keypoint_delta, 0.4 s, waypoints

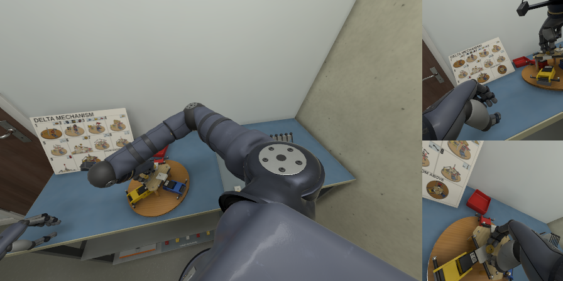R -280 535 310, 0 100 1, 24 -1 97, 18, tips 9 30 124, 24 64 125, 6 63 125, -10 43 56, -22 42 51. L -544 560 120, 27 88 38, 19 34 -92, 20, tips 15 -30 124, 21 -64 126, 4 -64 125, -12 -65 122, -27 -67 110. Base. Head -55 46. Camera 661, 0 72 70, 100 0 0

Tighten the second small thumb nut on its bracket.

R500498500501500496500500505t505499500i500501500m500501500r500498508l500499505 L500500500500498504501501496t500500500i500500500m500500500r500499500l500499500 B500500500
